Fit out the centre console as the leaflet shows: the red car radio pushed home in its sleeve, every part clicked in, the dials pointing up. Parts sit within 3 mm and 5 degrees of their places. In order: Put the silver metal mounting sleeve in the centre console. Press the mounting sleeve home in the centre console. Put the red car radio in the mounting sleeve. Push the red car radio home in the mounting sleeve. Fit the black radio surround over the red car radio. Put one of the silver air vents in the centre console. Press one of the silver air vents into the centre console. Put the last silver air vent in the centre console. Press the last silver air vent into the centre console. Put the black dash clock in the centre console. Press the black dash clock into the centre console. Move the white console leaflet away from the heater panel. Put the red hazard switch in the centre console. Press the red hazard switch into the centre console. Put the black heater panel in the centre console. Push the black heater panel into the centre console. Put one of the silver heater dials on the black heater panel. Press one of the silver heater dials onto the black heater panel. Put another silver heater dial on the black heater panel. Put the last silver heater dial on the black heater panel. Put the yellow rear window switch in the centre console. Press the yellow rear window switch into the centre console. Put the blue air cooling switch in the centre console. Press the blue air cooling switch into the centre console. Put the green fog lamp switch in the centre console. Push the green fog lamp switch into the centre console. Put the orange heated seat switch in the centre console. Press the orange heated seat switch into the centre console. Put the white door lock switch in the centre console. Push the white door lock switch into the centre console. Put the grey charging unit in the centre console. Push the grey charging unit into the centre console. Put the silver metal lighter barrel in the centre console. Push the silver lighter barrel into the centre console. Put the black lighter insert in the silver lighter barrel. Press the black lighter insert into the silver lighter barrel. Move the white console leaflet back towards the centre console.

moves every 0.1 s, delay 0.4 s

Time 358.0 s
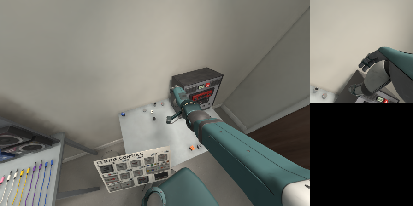C553 R520608337488586549492450586051t515514624i521580625m504579625e543530212 E560554

R501500500 B499501527
B500501516
R501500500
hold
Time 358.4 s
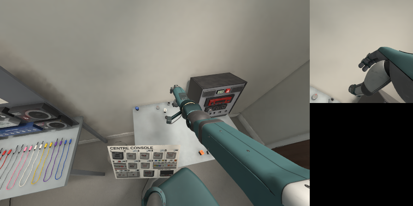C553 R520608337489586549492450586051t515514624i521580625m504579625e543530213 E560554

hold
hold
hold
hold
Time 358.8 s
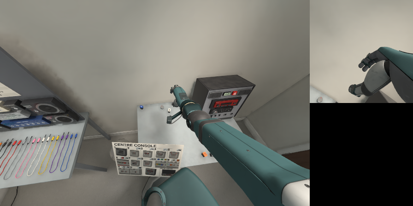C553 R520608337489586549492450586051t515514624i521580625m504579625e543530213 E560554

B500500500 E494499
E471495
E439488
E409483
E395480
